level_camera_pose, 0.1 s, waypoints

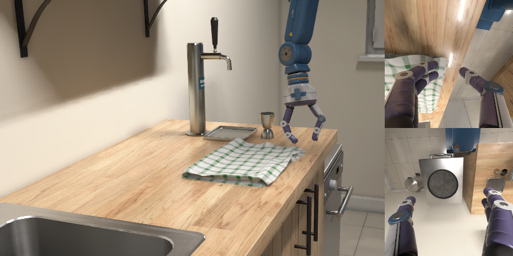R 375 7 1961, 0 100 0, -41 0 -91, 126, tips 0 -75 146, 12 74 147, -12 74 147. L 299 385 1451, 6 95 -31, 94 -16 -29, 40, tips 0 29 145, 12 -28 147, -12 -28 147. Camera 1340, -1 23 97, 100 4 0
R594502740500600500459500409126t500500500i500500500m500500500 L575596613506595469594484471040t500500500i500500500m500500500

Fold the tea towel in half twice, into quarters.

R594501740500600500459500409126 L574599617503591459597488480041t500501500i500500499
